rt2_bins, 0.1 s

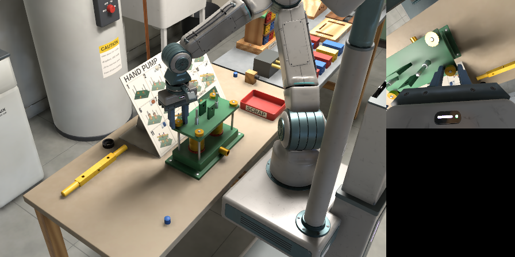R 411 119 163, -1 0 -100, 33 94 0, 34. Base. Camera -292 920 965, 49 -62 -61, -78 -63 0

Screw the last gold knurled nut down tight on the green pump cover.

0 128 128 128 128 128 140 176 128 128 128
